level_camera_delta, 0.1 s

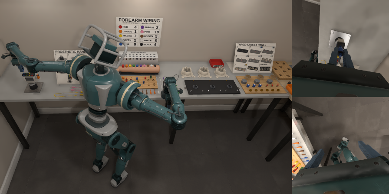R 212 1098 1043, 0 100 0, 15 0 -99, 110. L -926 1117 1372, 0 100 0, -8 0 100, 17. Base. Camera 2120, 4 71 71, 100 -6 0

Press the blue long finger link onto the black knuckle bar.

R500500500 L500508500500500500484 B500500500
